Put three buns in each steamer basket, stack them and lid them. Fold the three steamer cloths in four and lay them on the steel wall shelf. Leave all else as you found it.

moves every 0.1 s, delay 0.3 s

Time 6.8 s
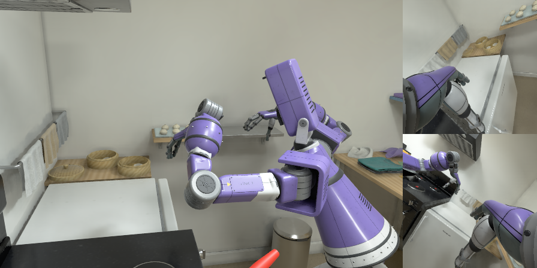C517 R568607612456588486415453474096t515488623i521606624m504606625r487607622e672613639 L488611541500600500586500449096t515512623i521394624m504394625r487393622e502608469

Re506489494
Re506488494
hold
hold
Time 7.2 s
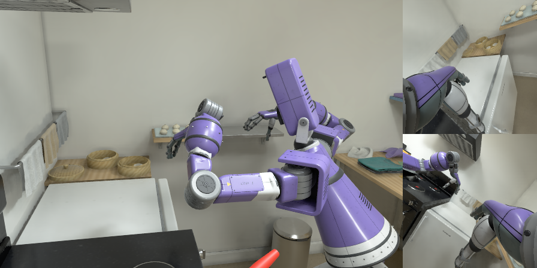C517 R568607611455588486416453474096t515488623i521606624m504606625r487607622e674609637 L488611541500600500586500449096t515512623i521394624m504394625r487393622e502609469

hold
hold
hold
B506500495
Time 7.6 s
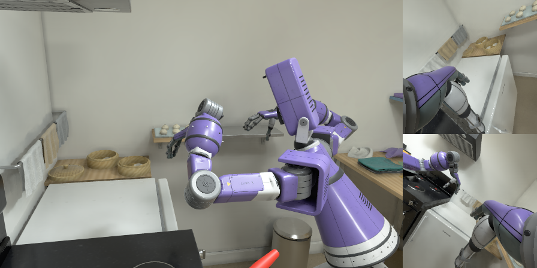C517 R567607611455588486416453474096t515488623i521606624m504606625r487607622e676606635 L488611541500600500586500449096t515512623i521394624m504394625r487393622e502608469

B516499485
B529498474
B541496464
B551495455
L498501502 B558494448
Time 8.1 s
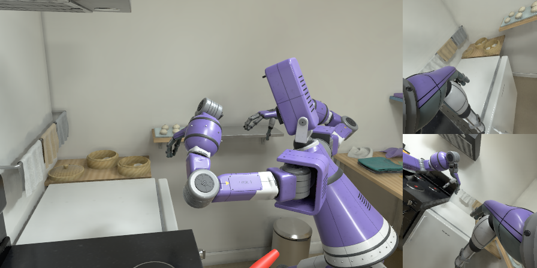C517 R568607613455588487415453475096t515488623i521606624m504606625r487607622e676606636 L487610544500600500585500448096t515512623i521394624m504394625r487393622e499608473

B562494443
B567493439
B569493438
B569492438
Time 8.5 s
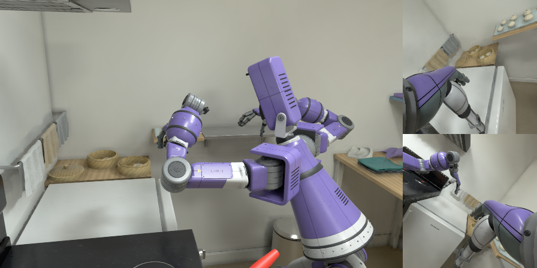C517 R562607631454588492413453486096t515488623i521606624m504606625r487607622e673606640 L474611572500600500578500438096t515512623i521394624m504394625r487393622e478608499

B565493441
B560494445
B552495453
B544496461
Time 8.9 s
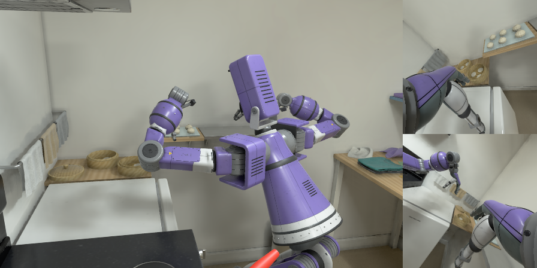C517 R560607657453588501412453501096t515488623i521606624m504606625r487607622e671606646 L462611615500600500566500425096t515512623i521394624m504394625r487393622e454608542

B533497470
B521498480
B509499491
hold
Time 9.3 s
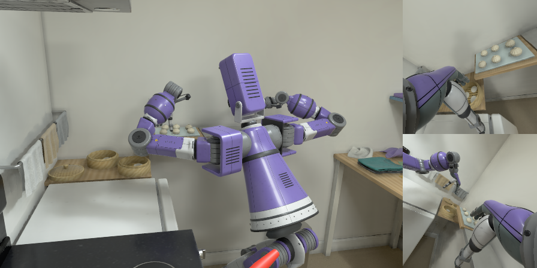C517 R561607678454588507413453514096t515488623i521606624m504606625r487607622e669606651 L459611650500600500555500416096t515512623i521394624m504394625r487393622e440608579

hold
hold
hold
hold
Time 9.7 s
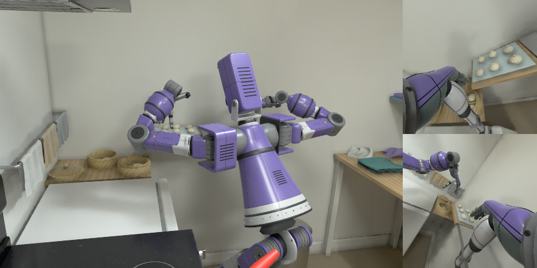C517 R563607683454588509413453517096t515488623i521606624m504606625r487607622e669606652 L459611659500600500552500414096t515512623i521394624m504394625r487393622e438608589

hold
hold
B503501500
B513503500
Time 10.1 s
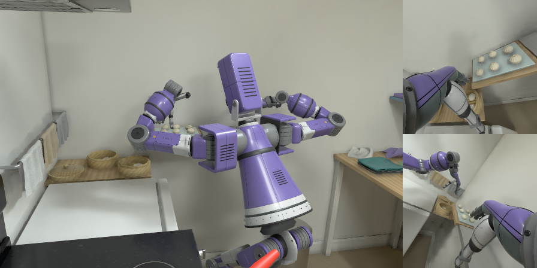C517 R563607683454588509413453517096t515488623i521606624m504606625r487607622e670606652 L459611658500600500552500414096t515512623i521394624m504394625r487393622e438608588

B529505500
B544508500
B554510500
B555511500
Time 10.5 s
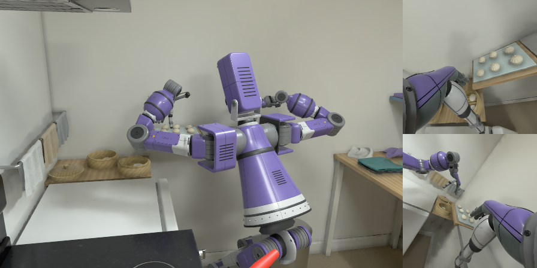C517 R561607684454588509413453517096t515488623i521606624m504606625r487607622e668606653 L458610660500600500552500414096t515512623i521394624m504394625r487393622e437608589

B552510500
B542508500
B529505500
hold
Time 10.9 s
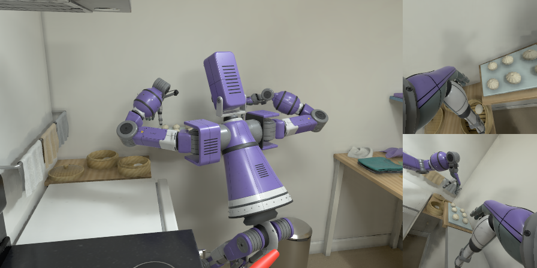C517 R544607703454588509413453517096t515488623i521606624m504606625r487607622e651606673 L440611679500600500552500414096t515512623i521394624m504394625r487393622e419608609

hold
hold
hold
hold
